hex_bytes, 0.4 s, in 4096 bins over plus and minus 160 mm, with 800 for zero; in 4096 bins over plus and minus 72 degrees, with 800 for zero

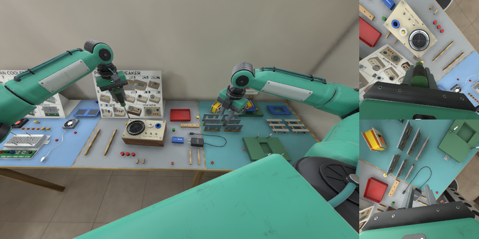R 222 425 396, 0 100 -1, 64 0 -77, 30. L -288 374 460, 1 100 -3, -86 -1 -51, 29. Base. Head -20 49. Camera 613, 0 75 66, 100 0 0

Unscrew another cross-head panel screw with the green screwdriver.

800800800800800800BA47EA8118217DF7FFC1DFFF800800800800800
